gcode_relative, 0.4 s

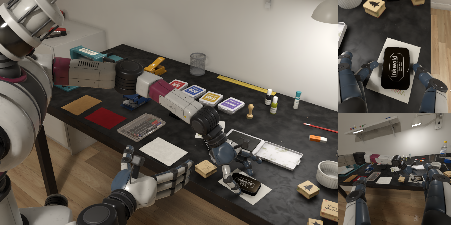R 560 -231 273, 50 86 -7, 86 -51 -10, 126, tips 0 -75 145, 23 74 147, 0 74 147, -23 74 147. L 849 -40 18, 51 -37 -77, -63 -78 -4, 80, tips 0 52 145, 23 -93 136, 0 -46 147, -23 -97 134. Camera 522 -868 795, 9 85 -52, 99 -10 0

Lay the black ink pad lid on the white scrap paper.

T2 G91 G1 X-1.1 Y0.3 Z19.7 A0.0 B0.0 C0.0 S93.1
T2 M100 (thumb) 0.0 2.3 -0.8
T2 M100 (index) 0.0 -6.0 -4.2
T2 M100 (ring) 0.0 -2.0 -1.6
